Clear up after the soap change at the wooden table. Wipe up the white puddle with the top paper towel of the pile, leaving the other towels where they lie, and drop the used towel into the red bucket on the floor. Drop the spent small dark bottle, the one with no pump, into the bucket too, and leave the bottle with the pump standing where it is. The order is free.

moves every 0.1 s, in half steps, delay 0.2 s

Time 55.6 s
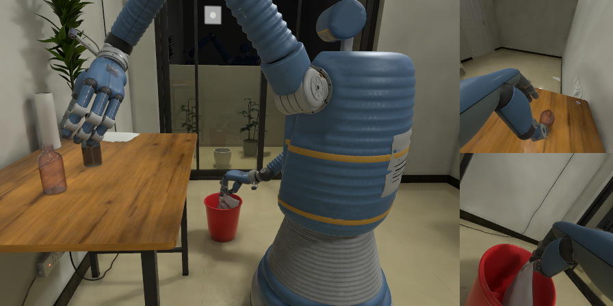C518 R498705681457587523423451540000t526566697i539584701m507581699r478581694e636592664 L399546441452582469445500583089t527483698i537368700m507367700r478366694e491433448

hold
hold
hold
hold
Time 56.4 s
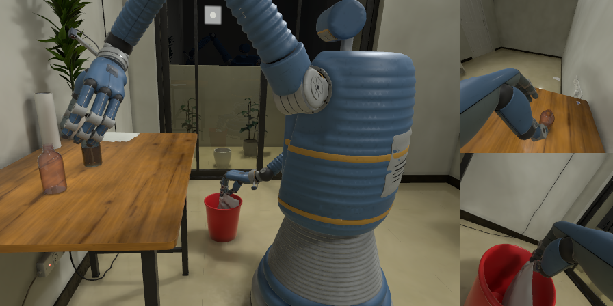C518 R498705681457587523423451540000t526566697i539584701m507581699r478581694e636592664 L399546441452582469445500583089t527483698i537368700m507367700r478366694e491433448

hold
hold
hold
hold
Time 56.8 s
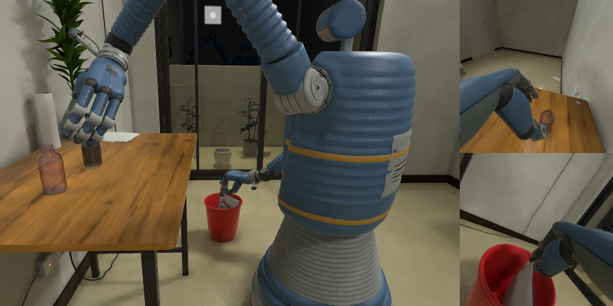C518 R498705681457587523423451540000t526566697i539584701m507581699r478581694e636592664 L399546441452582469445500583089t527483698i537368700m507367700r478366694e491433448

hold
Rt503524491i497482493m501496498r500501500 Lt500499500r500502500
Rt502508496i498497498m500508500r499512502 Lt500496500i500502500m500501500
Rt501477501i498520501m500523502r499526502 Lt500499500i500500499m499500500
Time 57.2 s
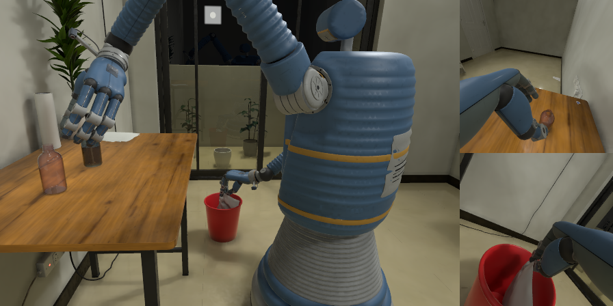C518 R498705681457587523423451540000t526566697i539584701m507581699r478581694e636592664 L399546441452582469445500583089t527483698i537368700m507367700r478366694e491433448

Rt502464502i498540499m500540503r500540501 Lt500497500i500502500m500501500
Rt502455502i499540499m501531501r501532499 Lt500501500i500501500m500501500
Rt500471500m501517499r501517498
Rt499487499m500512499r500511498
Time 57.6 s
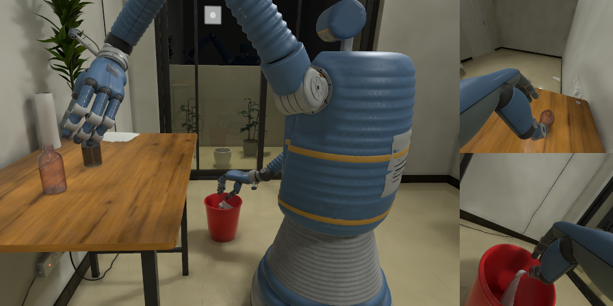C518 R498705681457587523423451540043t527542699i537611702m507611701r477613696e636592664 L399546441452582469445500583086t527481698i537369700m507368700r478368694e491433448

Li500499500
Rm500507500r500505500
hold
hold
